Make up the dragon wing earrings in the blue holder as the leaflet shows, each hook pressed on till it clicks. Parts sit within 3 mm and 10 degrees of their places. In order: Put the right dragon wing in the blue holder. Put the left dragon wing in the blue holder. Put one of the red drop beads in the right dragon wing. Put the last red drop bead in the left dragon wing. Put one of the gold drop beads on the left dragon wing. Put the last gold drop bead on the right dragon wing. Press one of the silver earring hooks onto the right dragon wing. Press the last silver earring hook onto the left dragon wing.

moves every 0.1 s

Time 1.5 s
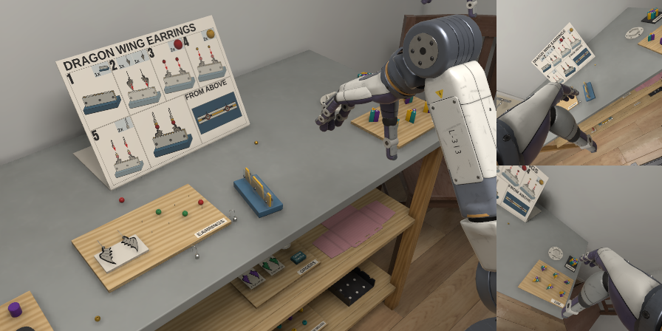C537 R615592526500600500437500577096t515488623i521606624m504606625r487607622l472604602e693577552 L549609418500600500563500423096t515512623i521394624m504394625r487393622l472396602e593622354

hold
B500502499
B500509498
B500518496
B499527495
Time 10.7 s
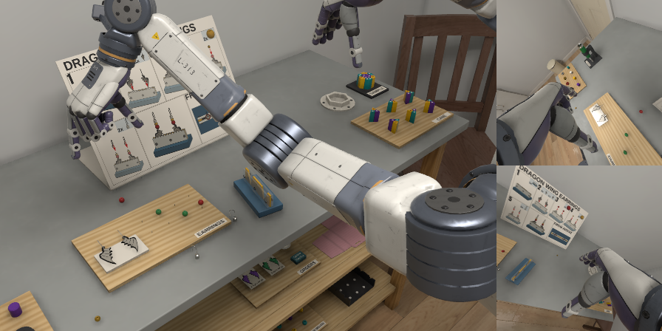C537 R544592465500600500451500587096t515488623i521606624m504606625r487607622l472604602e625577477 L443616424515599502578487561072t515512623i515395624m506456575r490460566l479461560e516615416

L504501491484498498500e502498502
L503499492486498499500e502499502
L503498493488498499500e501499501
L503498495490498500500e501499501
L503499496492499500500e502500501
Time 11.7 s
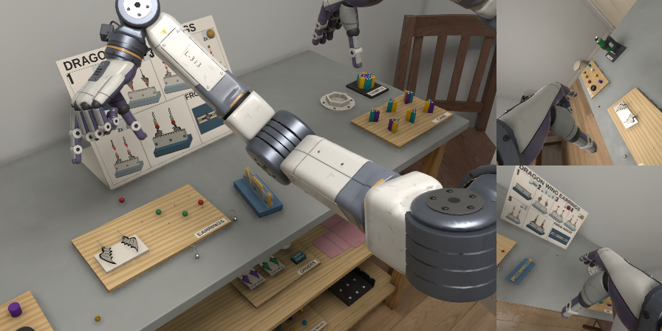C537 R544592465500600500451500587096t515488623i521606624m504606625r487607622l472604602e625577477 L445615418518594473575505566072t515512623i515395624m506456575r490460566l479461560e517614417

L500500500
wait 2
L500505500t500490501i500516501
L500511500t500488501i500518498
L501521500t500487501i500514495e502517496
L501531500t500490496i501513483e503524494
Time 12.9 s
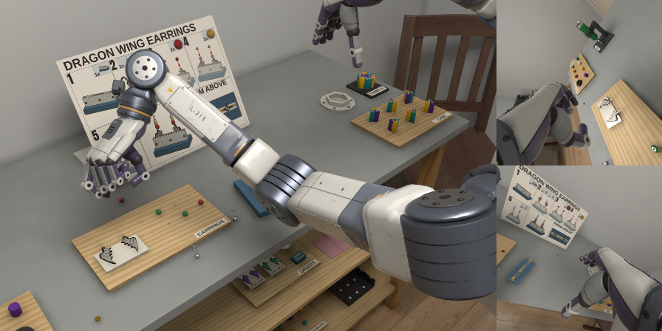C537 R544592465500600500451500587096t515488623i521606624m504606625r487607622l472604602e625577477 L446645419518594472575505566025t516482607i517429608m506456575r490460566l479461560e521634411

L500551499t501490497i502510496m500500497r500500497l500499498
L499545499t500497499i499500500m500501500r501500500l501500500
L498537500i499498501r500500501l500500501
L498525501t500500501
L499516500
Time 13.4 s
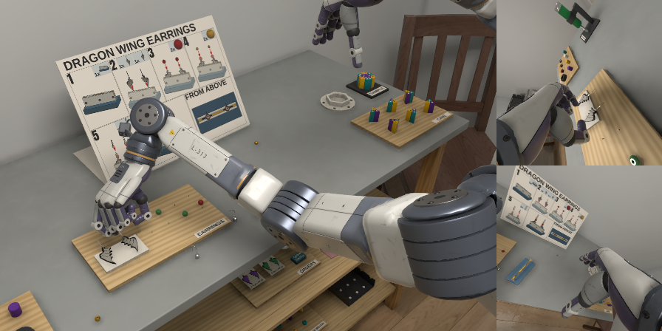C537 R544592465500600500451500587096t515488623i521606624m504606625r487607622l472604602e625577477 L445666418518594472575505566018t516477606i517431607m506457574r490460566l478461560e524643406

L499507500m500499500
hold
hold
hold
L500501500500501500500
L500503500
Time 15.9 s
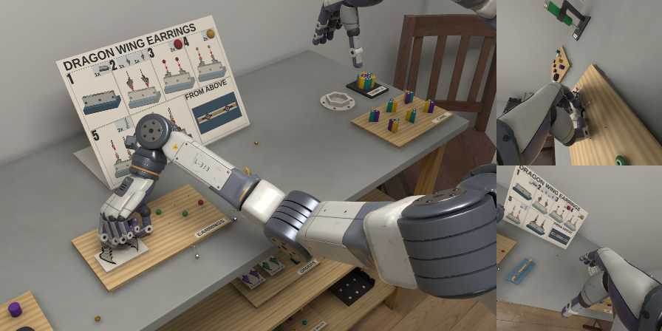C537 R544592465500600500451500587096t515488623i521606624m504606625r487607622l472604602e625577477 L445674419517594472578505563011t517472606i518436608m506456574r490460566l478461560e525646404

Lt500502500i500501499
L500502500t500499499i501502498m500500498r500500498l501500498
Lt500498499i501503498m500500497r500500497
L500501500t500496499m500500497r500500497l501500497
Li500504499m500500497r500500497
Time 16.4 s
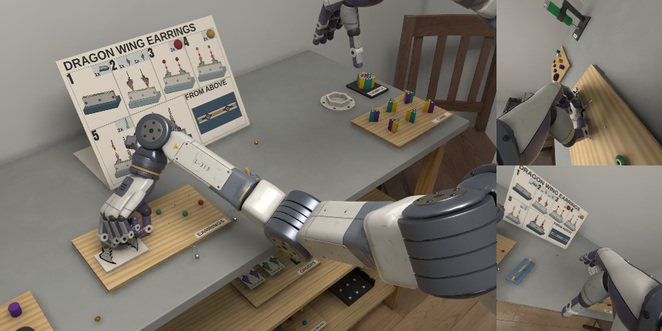C537 R544592465500600500451500587096t515488623i521606624m504606625r487607622l472604602e625577477 L446674419517594472578505563011t517472606i518436608m506456571r490460563l479461557e525646404

Lt500498499m500500497r500500497l501500497
Lm500500497r500500497
Lm500500497r500500497l500500498
R500502500501500500500t500511501i500489501m500488500r500488500l500491505 L500501499
R500504500502500501500e504498501 L500500499500501500500m500500497r500499498l500499498
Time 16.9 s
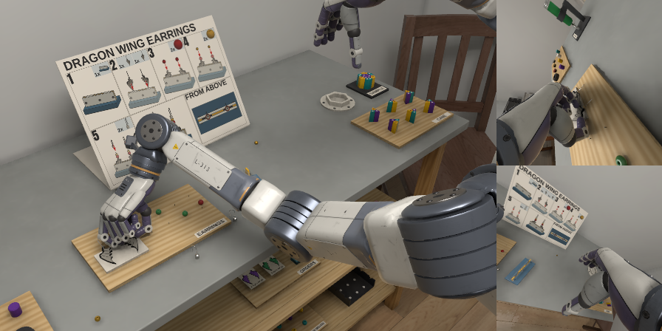C537 R544593465500600501451499587096t515491624i521602625m504603625r488603622l472602603e625577477 L446674419517594472578505563011t517471606i518436608m506456567r490460560l479461554e525646404

R500512499504501502500t500513501i500487500m500488500r500489500l501491504e508494502 L500498500
R501521498508502504500t500512500i500489500m500488500r500489500l501491503e512490502 L500496500500501501500
R502531496512503506500t500512500i500488500m500488500r500488500l500492502e512488501 L501494500500501501500r500499499l500499499
R503537496514504507500t500511500i500488500m500488500r500489500l500484501e508490500 L503493500501502501500t500500499i501503499m500500501r500499500l500499500e502505498
R502541495515504507500t500511500i500488500m500488500r500488500l500486501e499493498 L504490501502504501500m500500502r500499501l500500501e502506496
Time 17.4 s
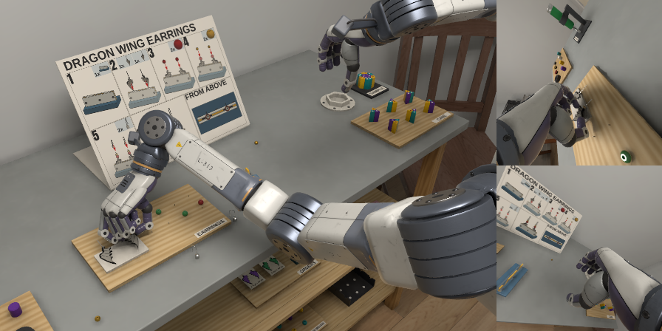C537 R544607464491598520456478587053t515512625i521579625m504581625r488582622l473581609e630572478 L446671419515595472580505560011t518472606i518436608m506456565r490459558l478459552e526647403

R502543494516504506500t500510500i500488500m500488500r500488500l500488500e491495495 L504489501502505501500l500501502e502508495
R502542494516504506500t500509500i500495500m500495500r500493500l500495500e483501494 L508488504503507502500m500500502r500500502e506511493
R502541495516504506500t500502500i500496500m500495500r500495500l500497500e478501491 L515488507505511503500e511517489
R503541495516504506500t500503500i500498500r500497500e471498487 L521490509506515503500e515521485
R504541494517504506500m500499500l500499500e466505484 L523493509506516503500e514522483
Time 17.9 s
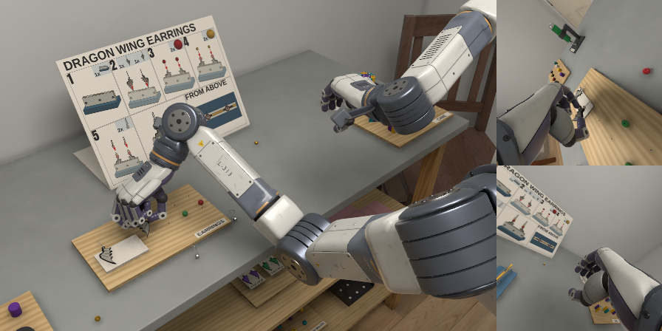C537 R545627463484587546466452581034t515521625i521570625m504570625r488571622l473573609e621571474 L452666422507597477588505547011t518472606i518436608m506456568r490458560l478460554e530655399

R503542493517504505500t501512498i500494499m500497499e463520485 L522495509507515503500e512521481
R501544494517504505500t500504499i500498499m500498499e462533485 L522497509507515503500e510520479
R499542495515504505500t500499500i500501500m500499500e458521475 L522498509507516502500t500498499i500504498e508518478
R497539494513503504500t499496501e453505462 L523498509508516501500t500497499m500500499r500500499e506517478
R495529495511502503500e460500463 L523498509508515501500i501505498l501499499e507514481
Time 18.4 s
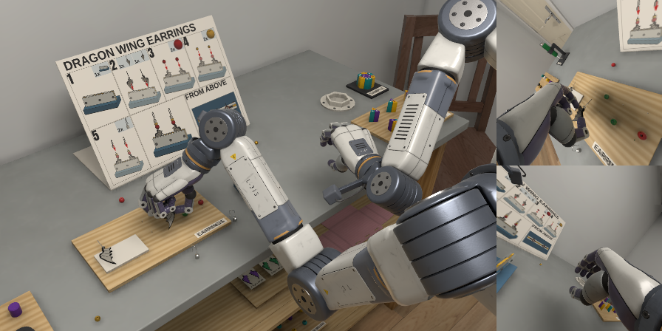C537 R545650461479567571477426563029t515525624i521569625m504569625r488570622l473572609e599580461 L465664428496600491598506518010t518471606i518437608m506456567r490458560l478460554e535665388

R493518497e477505478 L522497510508515501500m500500498r500499498e511511486
R495509500502501500500 L521497511508516500500t500497499i500503499l500499498e510510487
L522497511508516500500i500502500m500499498r499499498e504510484
R501499501499500500500 L495501498498496500500t500497502i500503502m500500509r500502508l500502507e498497504
Lt500497502
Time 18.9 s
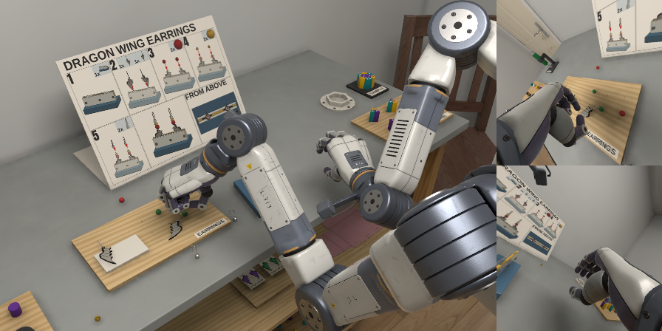C537 R544653461480565573478424561029t515524624i521569625m504569625r488570622l473572609e593582455 L471663431494600500600506502003t518467605i519442607m506456567r490458560l478460554e538669382

R500499500 L491501497t500496501i500504501
Lt500496500i501505500m500500502
Lt500497500i501505500
Lt500504500i499494500
R502497500 L499499500499500500500t499513500i497483499
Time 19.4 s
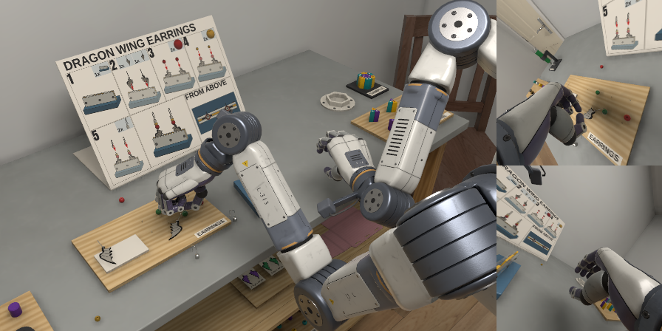C537 R544652461479565573478424562029t515524624i521569625m504569625r488570622l473572609e594582456 L469663430495600497600506507000t518465606i519444608m506457574r490460566l479461560e538668384

R504495500e501492499 L498498500498501500500
R505496500e500493498 L497499499495505500500i499490500
R503500499 L497503499491508500500t500503500
R499504499 L496507499488510500500
R495506499 L495510500487511500500
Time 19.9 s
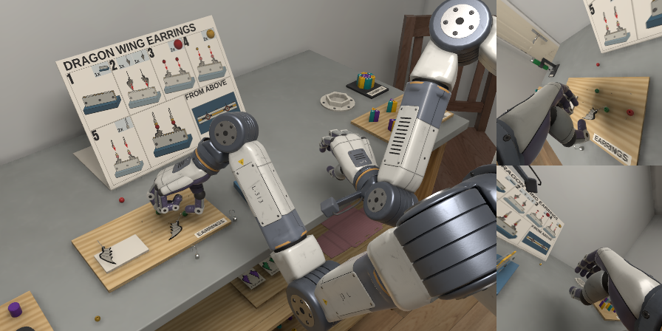C537 R545652460479565573478424562029t515524624i521569625m504569625r488570622l473572609e594580455 L467664430493598483600506494018t517476607i517430608m506457574r490460566l479461560e535667383

R495505499e498507500 L496511500487511501500
L497510500488511501500
L499510500491509501500
L500509500495505501500
L500506500
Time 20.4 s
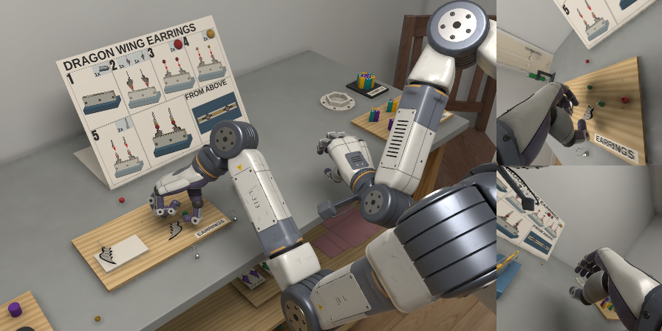C537 R544653460480565573478424562029t515524624i521569625m504569625r488570622l473572609e593582455 L466669429488594469598505479018t517476607i517430608m506457574r490460566l479461560e532668379

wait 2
L500500500
hold
L500502501
L500504501
L501506502
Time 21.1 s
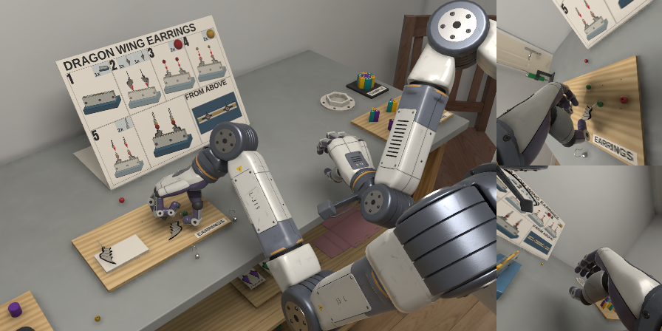C537 R544653460480565573478424562029t515524624i521569625m504569625r488570622l473572609e593582455 L466670429488594469598505479018t517476607i517430608m506457574r490460566l479461560e532668379

L501508504
L500510503
L500511501500499500500
L500508499
L500505500
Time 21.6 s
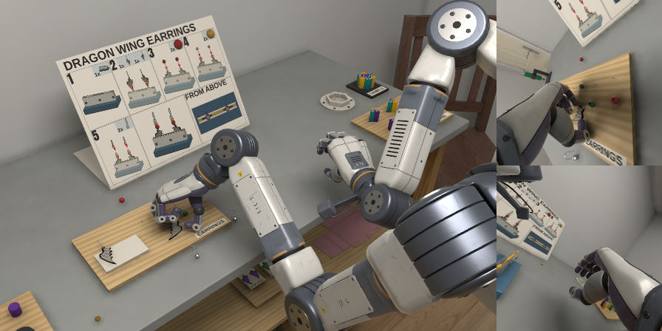C537 R544653460480565573478424562029t515524624i521569625m504569625r488570622l473572609e593582455 L466675430489594469598505480018t517476607i517430608m506457574r490460566l479461560e534669378

hold
hold
hold
Lt500495500i500505500
Lt501495500
Li501505500
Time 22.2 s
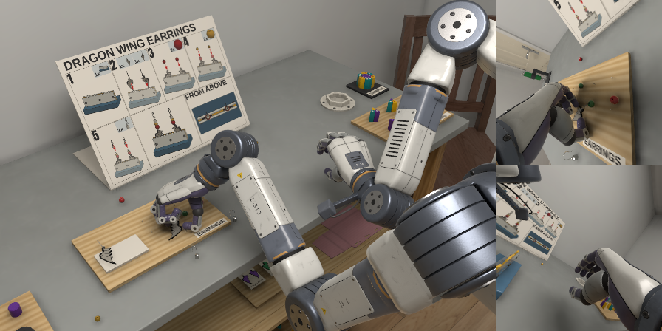C537 R544653460480565573478424562029t515524624i521569625m504569625r488570622l473572609e593582455 L466675430489594469598505480012t517472606i517434608m506457574r490460566l479461560e534669378

Li501505500
Lt500499500i500505500
L500501500t500502500i500501499
Lt500499499i501503498m500500498r500500498l500500498
Lt500499499i500502498m500500497r500500497
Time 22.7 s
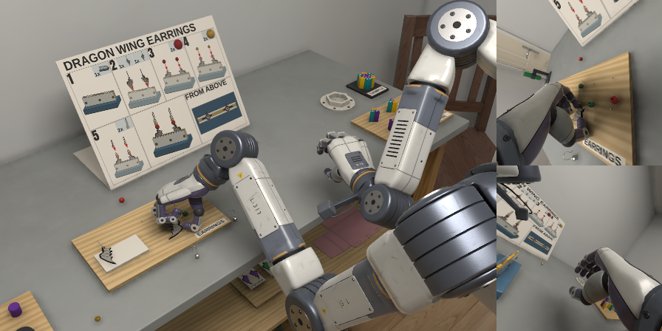C537 R544653460480565573478424562029t515524624i521569625m504569625r488570622l473572609e593582455 L466675430489594469598505480011t517473606i518436608m506457574r490460566l479461560e534669378

L500501500t500497499i500503499m500500497l501500497
Li500504499m500500497r500500497
Lt500499499m500500497r500500497l501500497
Lt501498499m500500497
Li501505498m500500497r500499498l500499498
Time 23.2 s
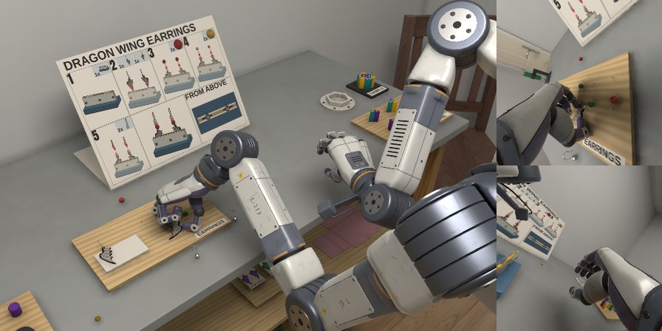C537 R544653460479565573478424562029t515524624i521569625m504569625r488570622l473572609e593582455 L466675430489594469598505480011t517472606i517436608m506456568r490460561l479461555e534669378

Lr500499498
Lm500499498l500499499
Lm500499498r499499498l500499498
hold
L499500500
hold
L499499500
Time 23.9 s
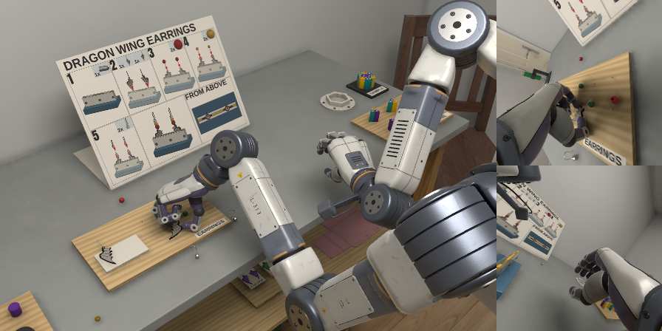C537 R544653460480565573478424562029t515524624i521569625m504569625r488570622l473572609e593582455 L466675430489594469598505480011t518472607i518436608m506455565r490458558l479459553e534669378

L499497500t499499499i500504498
L498493500501501500500m500500501r500500501l500500501
L497487501502502500500m500501502
L499483502504504499500r500500502l500501502
L505483504505506498500
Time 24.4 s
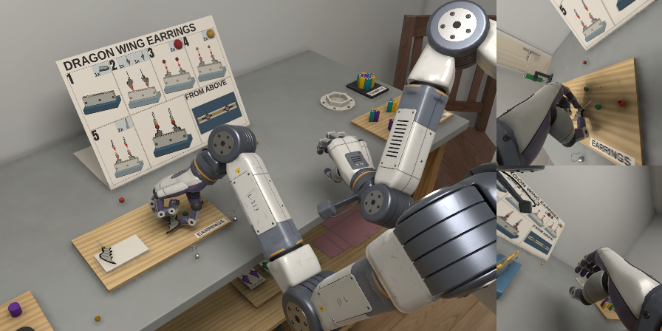C537 R544653460480565573478424562029t515524624i521569625m504569625r488570622l473572609e593582455 L465671431488595472597505477011t517472607i518436608m506456567r490458559l478459554e533668379

L511485506507507498500
L517488508509509497500
L521491508510511496500
L523493508511511496500e510506493
L524494508511511496500e504506488
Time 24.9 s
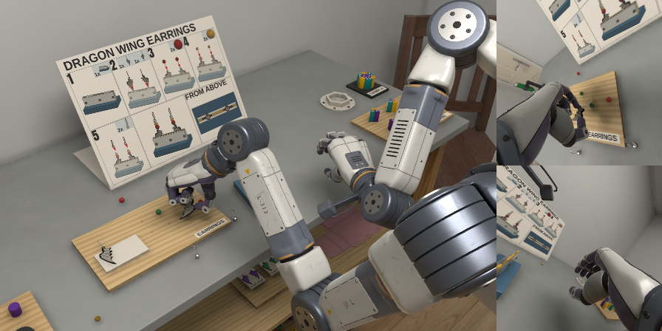C537 R544653460480565573478424562029t515524624i521569625m504569625r488570622l473572609e593582455 L473665435490599487593505463011t517472607i518436608m506456567r490458560l478460555e537670378

L524494508510511495500e498505486
L524494509510512494500e496504487
L523495510510512494500e495503488
L523495510509511493500m500500501e494502488
L522494510509511493500t500498498i501504498r500500499e492501489
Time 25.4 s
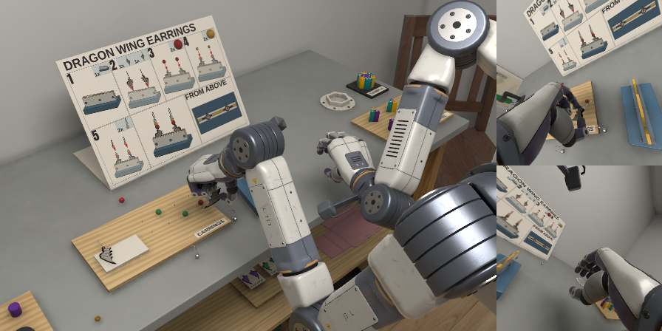C537 R544653460480565573478424562029t515524624i521569625m504569625r488570622l473572609e593582455 L487662441500600509583505444011t517472607i518436608m506456567r490458560l478460555e535672371

L521494510509511492500i501505498m500499499l501499499e492501489
L522495509509512492500t500497498r500500498e492501489
L522494509508512492500m500499498r500499498l500499498e492501489
L522494509508511492500m500500498e491500491
L522494510508511491500e491499491
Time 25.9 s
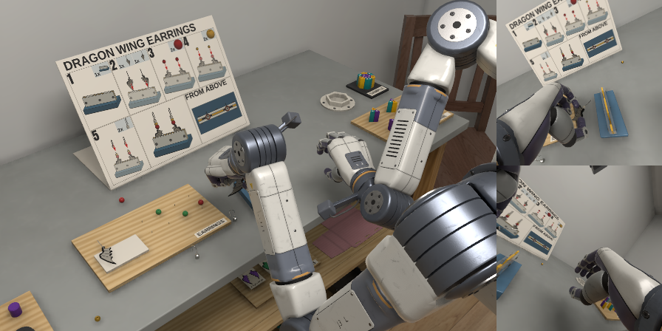C537 R544653460480565573478424562029t515524624i521569625m504569625r488570622l473572609e593582455 L498659446515597521571504430011t518471606i518436608m506455566r490458558l478459553e531672366

L522496511508511490500e491499492
L521496511507512490500e490498492
L521497510506511490500e494499494
L520497509506510492500e501500498
L518501507505508494500t499498499r500500499e503502498
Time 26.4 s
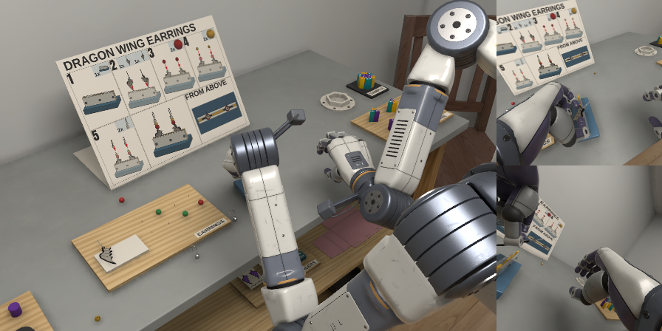C537 R544653460480565573478424562029t515524624i521569625m504569625r488570622l473572609e593582455 L511656452537589528555503417011t518471606i518436608m506456565r490458558l478459552e527672362

L513504505503505495500t499499499i500504498m500500501r500501500e498501494
L506506503501503497500m500500502r500501501l501501501e494500491
L501505501r500501502l501501502e495499492
L500503500m500500502e498500495
L500501500501500499500e500501498
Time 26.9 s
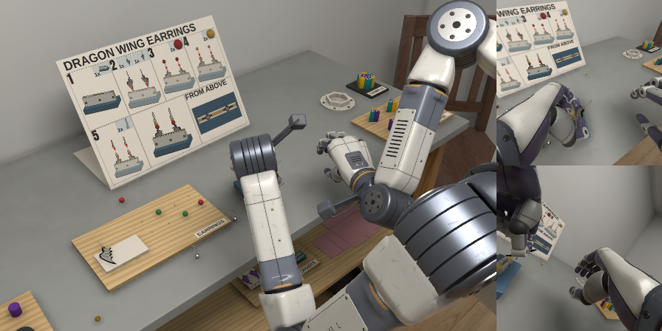C537 R544653460480565573478424562029t515524624i521569625m504569625r488570622l473572609e593582455 L515658454542586528551503414011t517472607i518436608m506456567r490459559l479460554e526672359

hold
hold
L501500500499500500500
L502501500498499500500
L503501501497498500500
